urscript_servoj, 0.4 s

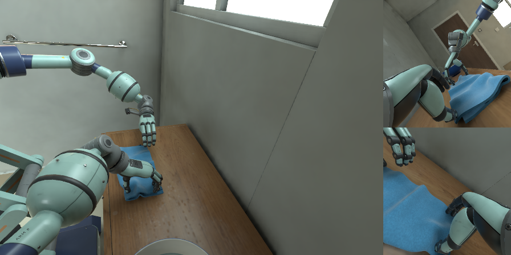R joints 73 51 -85 120 40 -76 75, 537 -180 21, 2 0 -100, 100 -1 2, 70, tips 15 5 125, 21 89 126, 4 91 125, -13 85 121. L joints 90 25 -124 63 19 58 63, 589 19 41, -6 -63 -77, 6 77 -63, 49, tips 15 -15 124, 21 -79 125, 4 -79 125, -13 -80 122. Torso joints 313. Camera 473 -627 548, 37 76 -53, 92 -37 11
servoj([1.2819, 0.8826, -1.4865, 2.0859, 0.6914, -1.3235, 1.3012]) # right
rq_move(69) # right
set_thumb([0.015, 0.005, 0.125]) # right
set_index([0.021, 0.089, 0.126]) # right
set_middle([0.004, 0.091, 0.125]) # right
set_ring([-0.013, 0.085, 0.121]) # right
servoj([1.5674, 0.4345, -2.1632, 1.1025, 0.3270, 1.0194, 1.0972]) # left
rq_move(124) # left
set_thumb([0.015, -0.015, 0.124]) # left
set_index([0.021, -0.079, 0.125]) # left
set_middle([0.004, -0.079, 0.125]) # left
set_ring([-0.013, -0.080, 0.122]) # left
set_torso([0.313])

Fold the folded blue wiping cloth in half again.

servoj([1.2802, 0.8818, -1.4876, 2.0829, 0.6920, -1.3199, 1.2996]) # right
rq_move(70) # right
set_thumb([0.015, 0.005, 0.124]) # right
set_middle([0.004, 0.090, 0.126]) # right
set_ring([-0.013, 0.086, 0.121]) # right
servoj([1.5494, 0.4300, -2.1602, 1.0897, 0.3246, 1.0221, 1.0880]) # left
rq_move(123) # left
set_thumb([0.015, -0.014, 0.124]) # left
set_index([0.021, -0.079, 0.126]) # left
